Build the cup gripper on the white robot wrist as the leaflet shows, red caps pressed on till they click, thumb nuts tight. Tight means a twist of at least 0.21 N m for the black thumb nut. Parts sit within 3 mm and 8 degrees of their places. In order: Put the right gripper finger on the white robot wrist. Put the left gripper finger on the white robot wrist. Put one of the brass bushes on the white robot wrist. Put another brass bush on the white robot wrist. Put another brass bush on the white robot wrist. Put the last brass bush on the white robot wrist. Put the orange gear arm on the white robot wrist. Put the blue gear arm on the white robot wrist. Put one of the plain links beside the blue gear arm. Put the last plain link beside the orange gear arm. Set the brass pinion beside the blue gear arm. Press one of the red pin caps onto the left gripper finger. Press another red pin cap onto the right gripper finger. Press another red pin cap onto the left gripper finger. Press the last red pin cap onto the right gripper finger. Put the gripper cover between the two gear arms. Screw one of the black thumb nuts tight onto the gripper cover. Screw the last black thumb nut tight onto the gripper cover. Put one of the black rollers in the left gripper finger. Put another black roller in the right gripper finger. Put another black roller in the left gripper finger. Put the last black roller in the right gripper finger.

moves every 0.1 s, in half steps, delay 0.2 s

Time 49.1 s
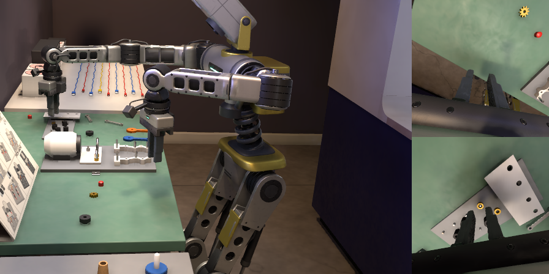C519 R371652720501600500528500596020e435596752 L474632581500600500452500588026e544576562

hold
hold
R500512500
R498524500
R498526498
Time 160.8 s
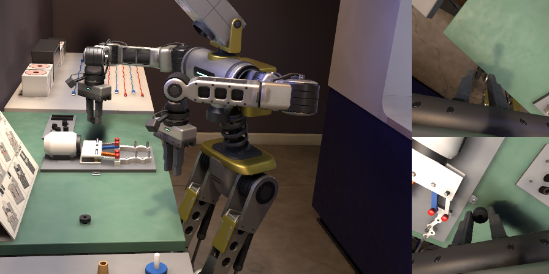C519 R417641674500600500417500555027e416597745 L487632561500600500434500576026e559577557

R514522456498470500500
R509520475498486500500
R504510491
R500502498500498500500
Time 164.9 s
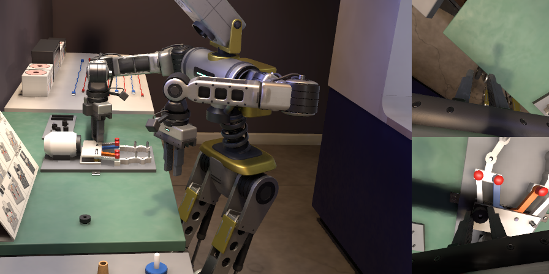C519 R422649659500600500549500413027e414606729 L487632561500600500434500576026e559577557

R500502500500616500500
R500502500500616500500e501504504
R500502500500616500500
R500502500500608500500
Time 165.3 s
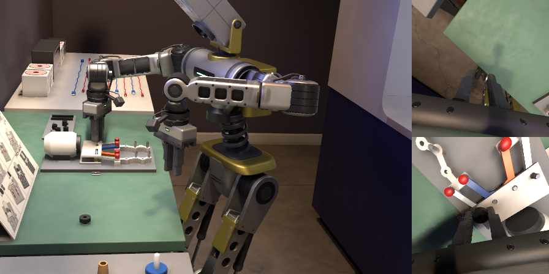C519 R422650659500600500462500407027e414609729 L487632561500600500434500576026e559577557

R500500500500566500500
R500500500500522500500
hold
hold
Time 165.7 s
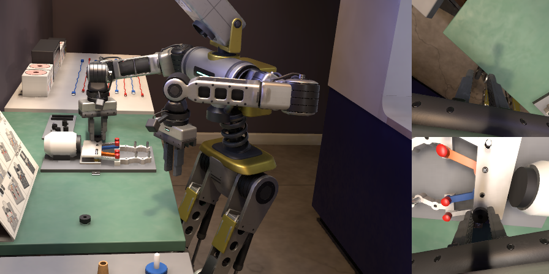C519 R422650659500600500410500456027e414609729 L487632561500600500434500576026e559577557

R500500500500450500514
R500500500500400500509
R500500500500386500500
R500500500500386500500
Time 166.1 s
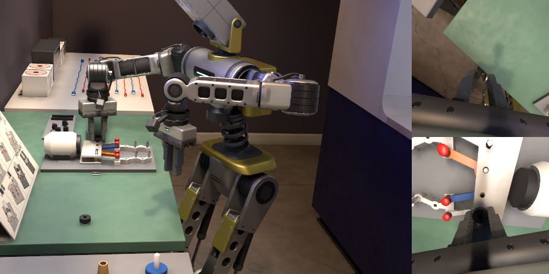C519 R422650659500600500417500444031e414609729 L487632561500600500434500576026e559577557

R500500500500384500500
R500500500500384500500
R500500500500384500500
R500500500500384500500
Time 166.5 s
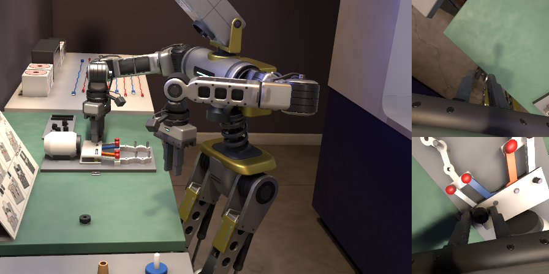C519 R422650659500600500491500400036e414608729 L487632561500600500434500576026e559577557

R500500500500384500500
R500500500500384500500
R500500500500384500500
R500500500500384500500
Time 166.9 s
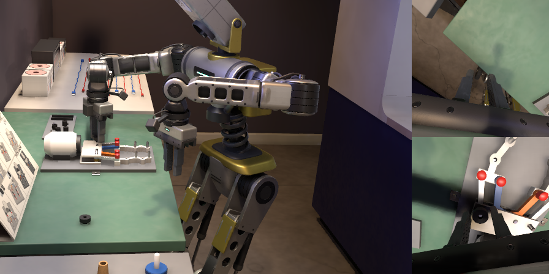C519 R422650659500600500572500431036e414606729 L487632561500600500434500576026e559577557

R500500500500384500500
R500500500500384500500
R500500500500384500500
R500500500500384500500e498486502
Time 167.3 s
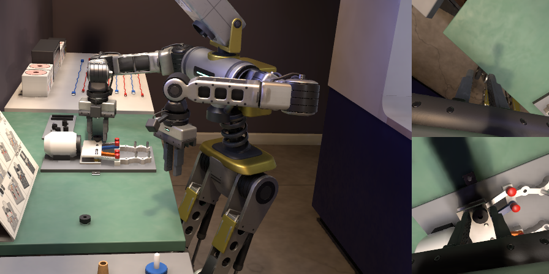C519 R422650659500600500599500513036e413605730 L487632561500600500434500576026e559577557

R500498500500384498500
R500498500500384498500
R498500500500384500500
R500500502500384500500
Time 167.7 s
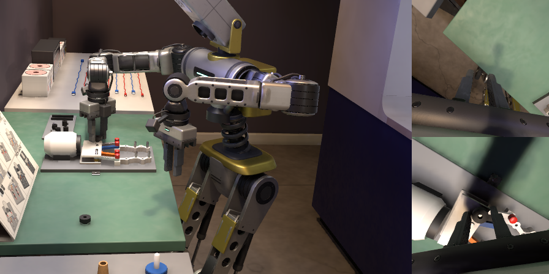C519 R422650659500600500552500585036e413603730 L487632561500600500434500576026e559577557

R500500500500384500500
R500500500500384500500
R500500500500384500500
R500500500500392500500
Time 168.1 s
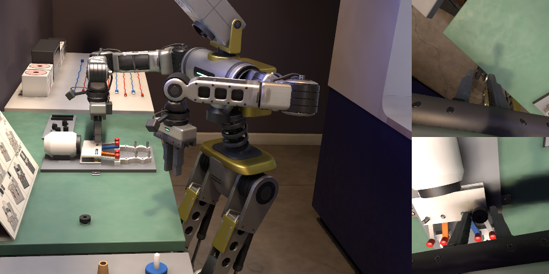C519 R422649659500600500467500594036e413602730 L487632561500600500434500576026e559577557

R500500500500432500500
hold
hold
R500500500500500500500
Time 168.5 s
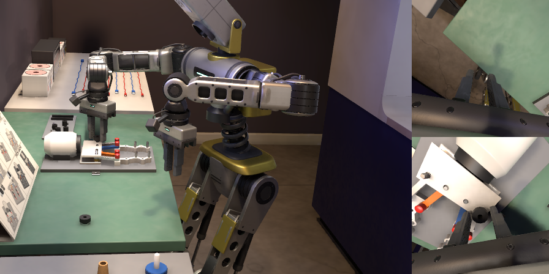C519 R422649659500600500412500547036e413601730 L487632561500600500434500576026e559577557

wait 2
R500500500500546500479
R500500500500592500500
R500500500500606500500
R500500500500608500500e500498500
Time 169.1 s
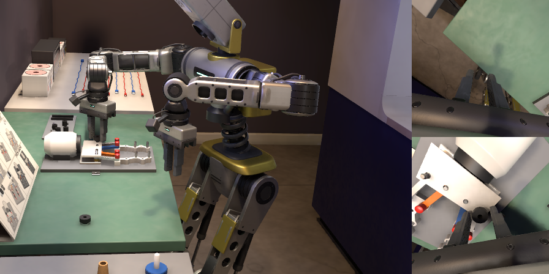C519 R422649659500600500419500558028e413602730 L487632561500600500434500576026e559577557

R500500500500608500500
R500500500500608500500
R500500500500608500500
R500500500500606500500
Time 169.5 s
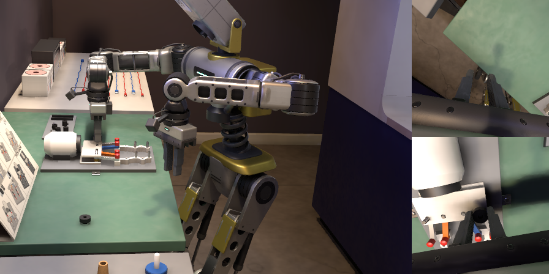C519 R422649659500600500487500599025e413602730 L487632561500600500434500576026e559577557

R500500500500606500500
R500500500500608500500
R500500500500608500500
R500500500500608500500
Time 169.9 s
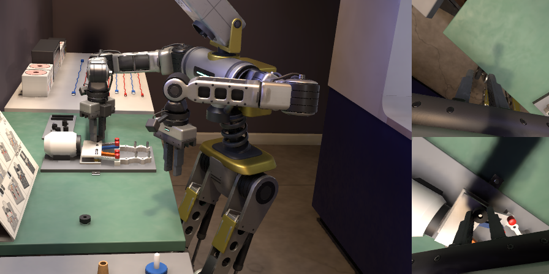C519 R422650659500600500564500577025e413603730 L487632561500600500434500576026e559577557

R500500500500608500500
R500500500500606500500e500502500
R500500500500606500500
R500500500500608500500
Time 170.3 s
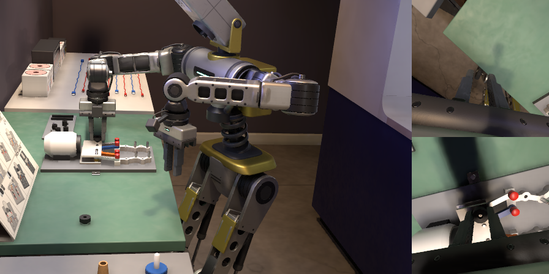C519 R422650659500600500600500504025e413605730 L487632561500600500434500576026e559577557

R500500500500608500500
R500500500500608500500
R500500500500608500500
R500500500500606500500
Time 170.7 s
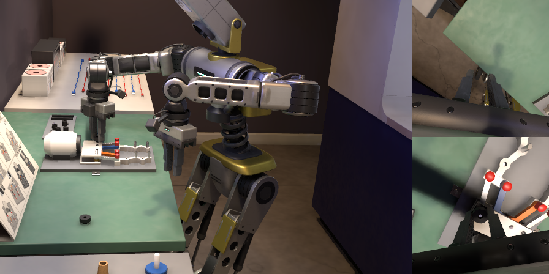C519 R422650659500600500571500430025e414606729 L487632561500600500434500576026e559577557

R500500500500606500500e500500500
R500500500500608500500
R500500500500608500500
R500500500500608500500
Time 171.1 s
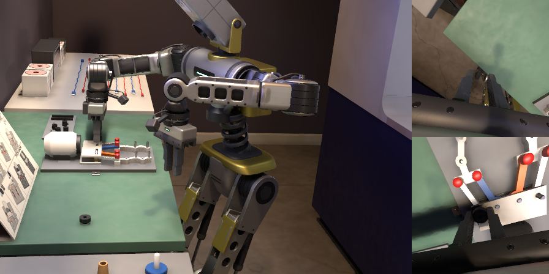C519 R422650659500600500497500400025e414607729 L487632561500600500434500576026e559577557

R500500500500608500500
R500500500500600500500
R500500500500560500500
R500500500500520500500
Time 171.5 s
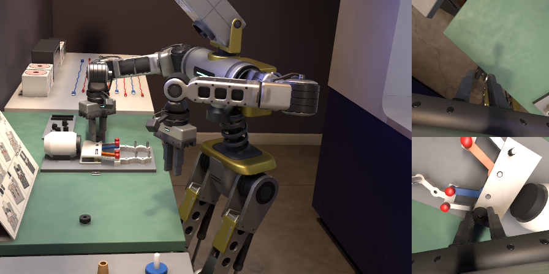C519 R422650659500600500424500435025e414609729 L487632561500600500434500576026e559577557

hold
hold
R500500500500450500514
R500500500500400500511
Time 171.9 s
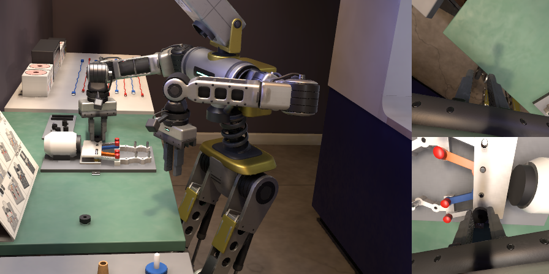C519 R422650659500600500409500458025e414610729 L487632561500600500434500576026e559577557

R500500500500386500500
R500500500500386500500
R500500500500384500500
R500500500500384500500
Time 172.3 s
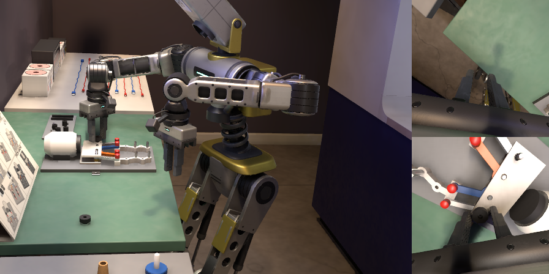C519 R422650659500600500449500414036e414608729 L487632561500600500434500576026e559577557

R500500500500384500500
R500500500500384500500
R500500500500384500500
R500500500500384500500
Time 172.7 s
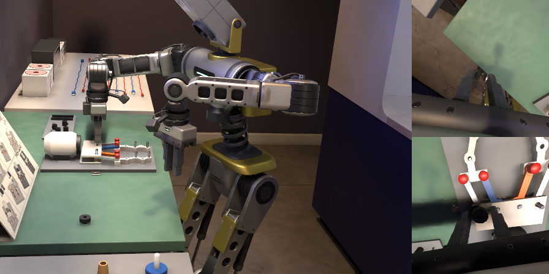C519 R422650659500600500534500406036e414607729 L487632561500600500434500576026e559577557

R500500500500384500500
R500500500500384500500e497486504
R500500500500384500500
R500500500500384500500
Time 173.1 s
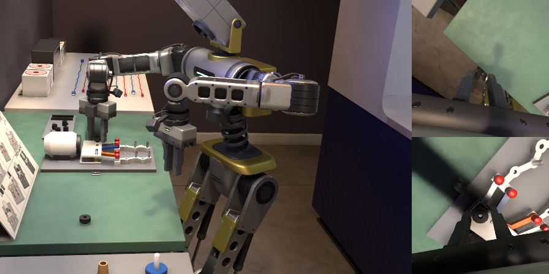C519 R422650659500600500595500468036e413606729 L487632561500600500434500576026e559577557

R500500500500384498500
R500500500500384498500
R500500500500384500500
R500500502500384500500
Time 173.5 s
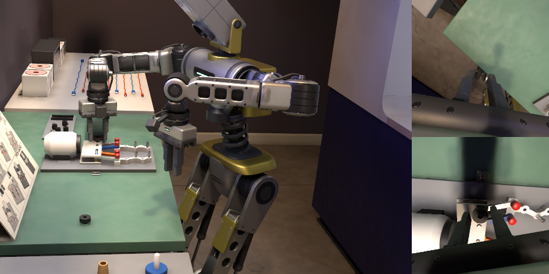C519 R422650659500600500584500554036e413603730 L487632561500600500434500576026e559577557

R500500502500384500500
R500500500500384500500
R500500500500384500500
R500500500500384500500
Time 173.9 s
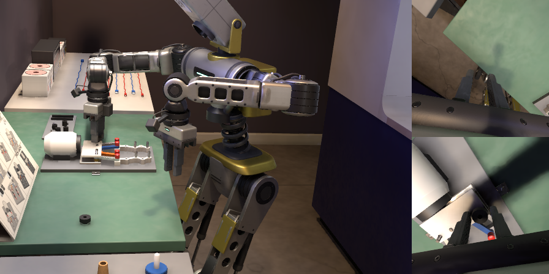C519 R422650659500600500511500599036e413603730 L487632561500600500434500576026e559577557

R500500500500384500500
R500500500500392500500
R500500500500432500500
hold
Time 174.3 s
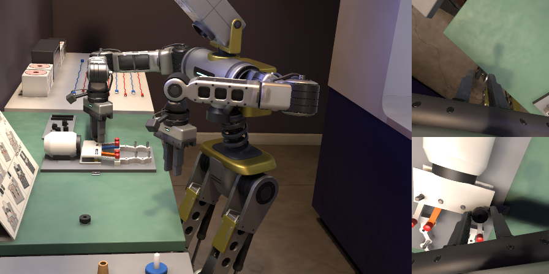C519 R422650659500600500430500571036e413602730 L487632561500600500434500576026e559577557

hold
hold
R500500500500550500479e500496500
R500500498500598500500
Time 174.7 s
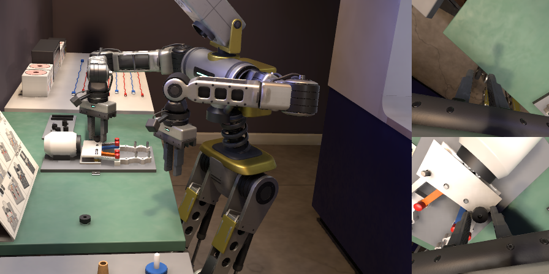C519 R422650659500600500412500547036e413602730 L487632561500600500434500576026e559577557

R498500500500614500500
R498500500500616500500
R498500500500618500500
R498500500500616500500
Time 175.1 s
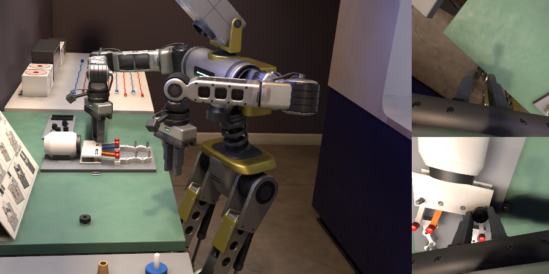C519 R422650659500600500453500588027e413602730 L487632561500600500434500576026e559577557

R498500500500616500500
R498500500500616500500e500502502
R498500502500616500500
R498500502500616500500
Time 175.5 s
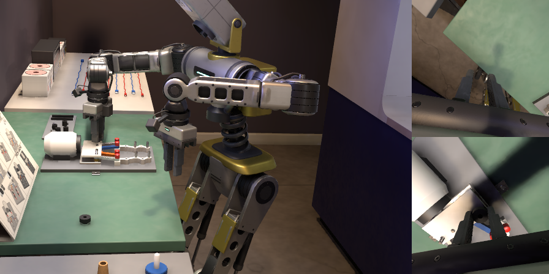C519 R422650659500600500539500592027e413603730 L487632561500600500434500576026e559577557

R500500502500616500500
R500500502500618500500
R500500502500618500500
R500500502500616500500
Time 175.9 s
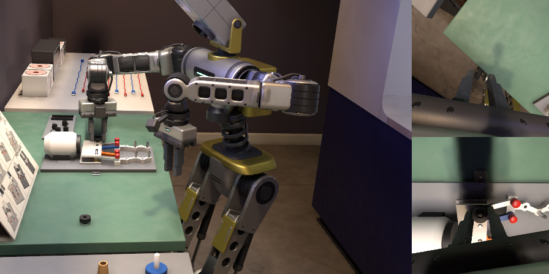C519 R422650659500600500596500528027e413604730 L487632561500600500434500576026e559577557

R500500502500616500500e500500500
R500500502500616500500
R500500502500616500500
R500500502500616500500
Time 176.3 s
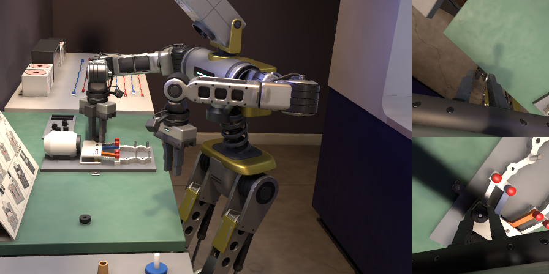C519 R422650659500600500581500442027e413605730 L487632561500600500434500576026e559577557

R502500500500616500500
R502500500500616500500
R502500500500616500500
R502500500500616500500
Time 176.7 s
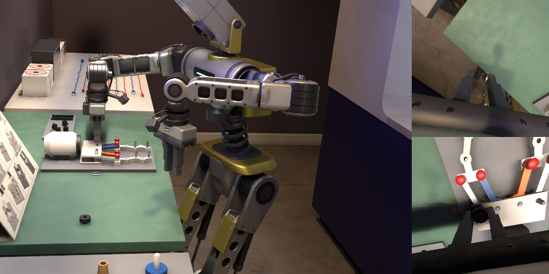C519 R422650659500600500506500400027e414607729 L487632561500600500434500576026e559577557

R500500500500616500500
R500500500500608500500
R500500500500566500500
R500500500500522500500
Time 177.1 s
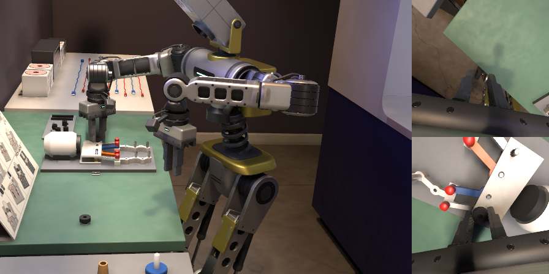C519 R422650659500600500426500433027e414609729 L487632561500600500434500576026e559577557

hold
hold
R500500500500450500514
R500500500500400500509
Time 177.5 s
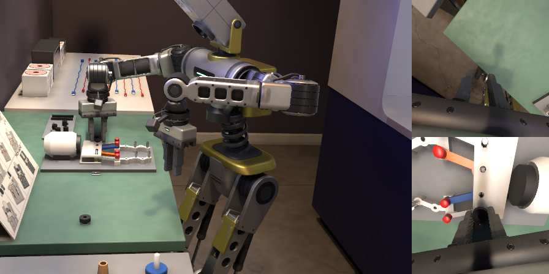C519 R422650659500600500410500457027e414610729 L487632561500600500434500576026e559577557

R500500500500386500500
R500500500500386500500e497486504
R500500500500384500500
R500500500500384500500
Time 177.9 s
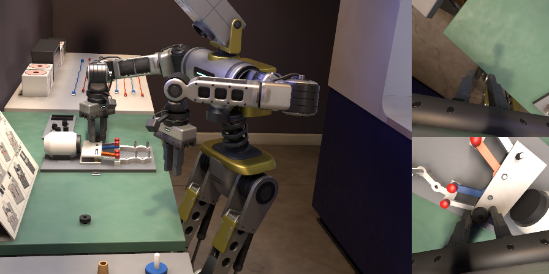C519 R422650659500600500449500414036e414609729 L487632561500600500434500576026e559577557

R500500500500384500500
R500500500500384500500
R500500500500384500500
R500500500500384500500
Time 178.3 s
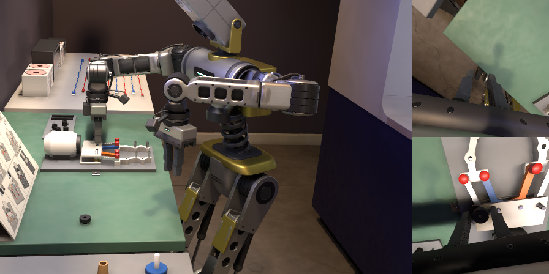C519 R422650659500600500535500406036e414607730 L487632561500600500434500576026e559577557

R500500500500384500500
R500500500500384500500
R500500500500384500500
R500500500500384500500
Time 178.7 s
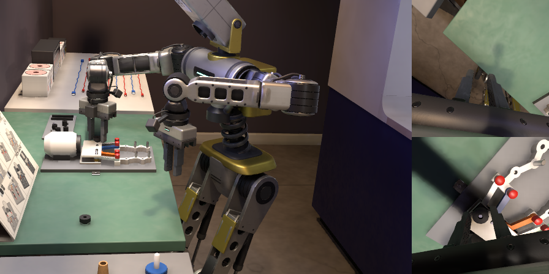C519 R422650659500600500595500468036e413605730 L487632561500600500434500576026e559577557

R500500500500384500500
R500500500500384500500
R500500500500384500500
R500500500500384500500e498486500
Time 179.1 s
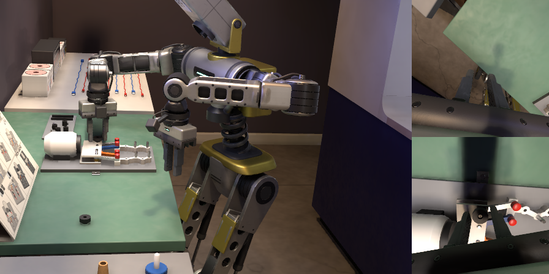C519 R422650659500600500584500554036e413604730 L487632561500600500434500576026e559577557

R500500500500384500500
R500498500500384500500
R500500500502384500500
R500500500502384500500
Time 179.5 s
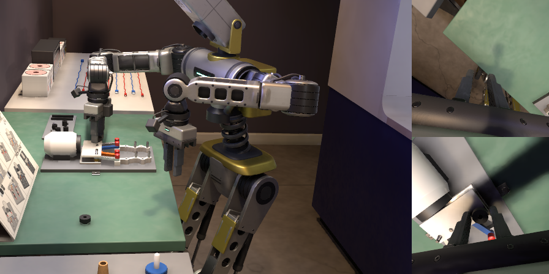C519 R422650659499600500511500599036e413602730 L487632561500600500434500576026e559577557

R500500500500384500500
R500500500500392500500
R500500500500432500500
hold
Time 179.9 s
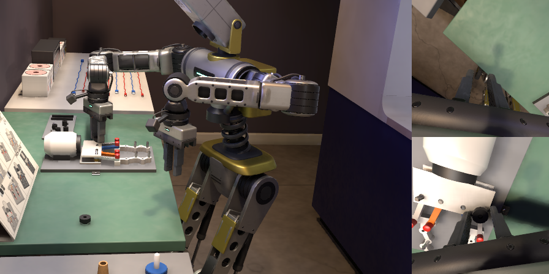C519 R422650659500600500429500571036e413601730 L487632561500600500434500576026e559577557

hold
hold
R500500500500550500479
R500500500500598500500
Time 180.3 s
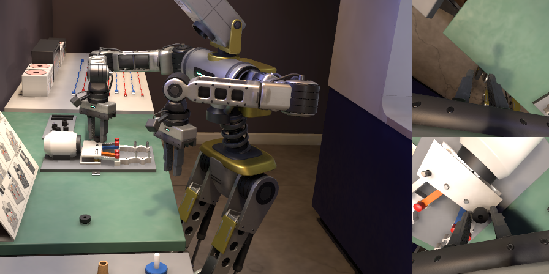C519 R422650659500600500412500547036e413601730 L487632561500600500434500576026e559577557

R500500500500614500500
R500500500500616500500
R500500500500616500500e500498500
R500500500500616500500
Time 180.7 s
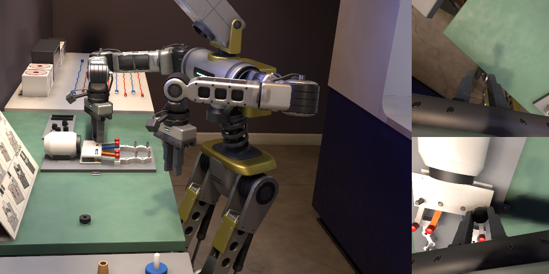C519 R422650659500600500453500588026e413602730 L487632561500600500434500576026e559577557

R500500500500616500500
R500500502500616500500
R500500502500616500500
R500500502500618500500
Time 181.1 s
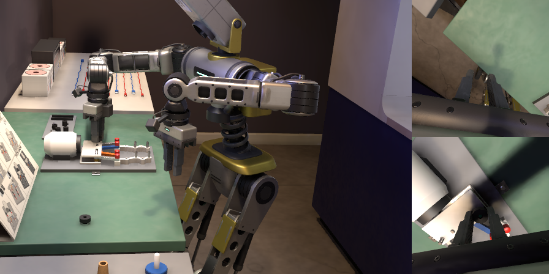C519 R422650659500600500539500592026e413603730 L487632561500600500434500576026e559577557

R500500502500618500500
R500500502500616500500
R500500502500616500500
R500500502500616500500
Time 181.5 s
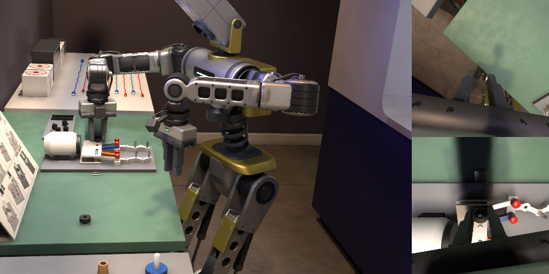C519 R422650659500600500596500527026e413604730 L487632561500600500434500576026e559577557

R500500502500616500500
R500500502500616500500e500500500
R500500502500616500500
R500500502500616500500
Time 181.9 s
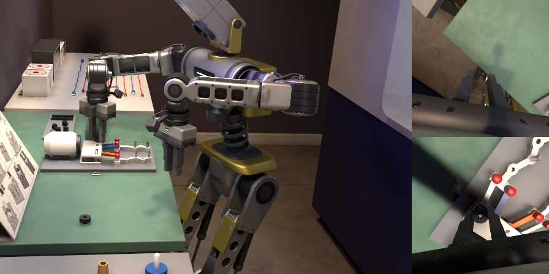C519 R422650659500600500582500442026e414606730 L487632561500600500434500576026e559577557

R500500502500616500500
R500500500500616500500
R500500500500616500500
R500500500500616500500
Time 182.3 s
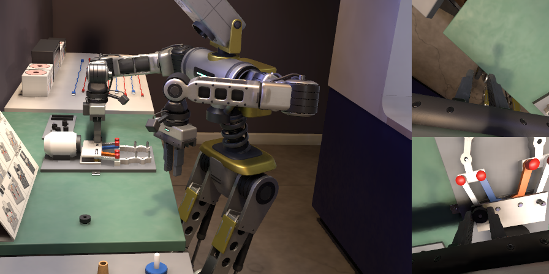C519 R422650659500600500506500400026e414607730 L487632561500600500434500576026e559577557

R500500500500616500500
R500500500500608500500
R500500500500566500500
R500500500500522500500
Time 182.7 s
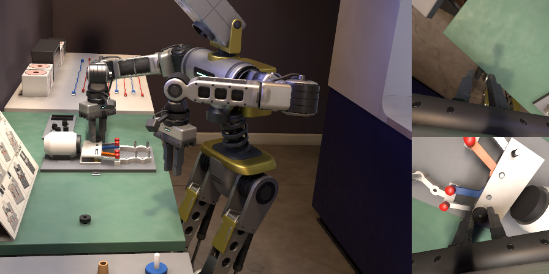C519 R422650659500600500426500432026e414609729 L487632561500600500434500576026e559577557

R500500500500504500500
hold
R500500500500492500514
R500500500500450500510
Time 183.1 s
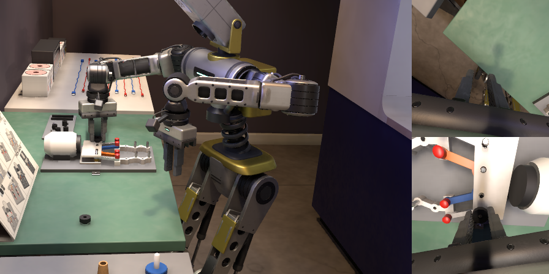C519 R422650659500600500410500457026e414610729 L487632561500600500434500576026e559577557

R500500500500406500500
R500500500500388500500
R500500500500386500500
R500500500500386500500
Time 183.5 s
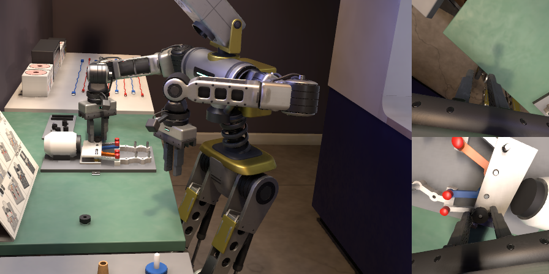C519 R422650659500600500432500427036e414609729 L487632561500600500434500576026e559577557

R500500500500384500500e498484502
R500500500500384500500
R500500500500384500500
R500500500500384500500
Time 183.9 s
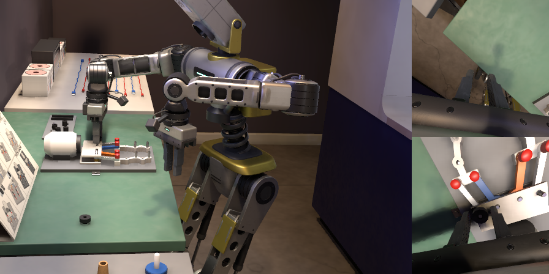C519 R422650659500600500513500401036e414607729 L487632561500600500434500576026e559577557

R500500500500386500500
R500500500500386500500
R500500500500384500500
R500500500500384500500
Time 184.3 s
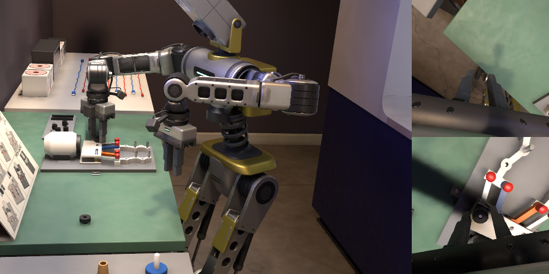C519 R422650659500600500585500447036e413605730 L487632561500600500434500576026e559577557

R500500500500384500500
R500500500500384500500
R500500500500386500500
R500500500500386500500
